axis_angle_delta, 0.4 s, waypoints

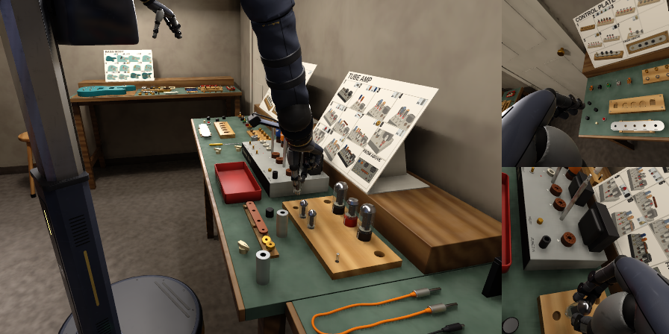R 319 -500 104, 0 0 -100, 94 34 0, 13, tips 15 31 125, 24 58 126, 6 60 125, -10 42 56, -22 41 51. L 459 329 454, 0 0 -100, -100 0 0, 96, tips 15 12 123, 21 -106 124, 4 -106 125, -13 -107 122, -28 -104 102. Base. Camera -291 -955 450, 64 66 -38, 72 -69 0

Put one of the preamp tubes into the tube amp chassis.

right position: 0.5 0.6 9.7; rotation: 0.93 0.26 -0.24 0.1; gripper: 0.0; thumb: 0.3 1.7 -0.5; index: -0.3 -1.2 -0.4; middle: 0.0 -0.6 -0.3; ring: 0.0 0.1 0.0; little: 0.0 0.0 0.0
left position: 0.0 0.1 0.0
base: 0.0 0.0 0.0
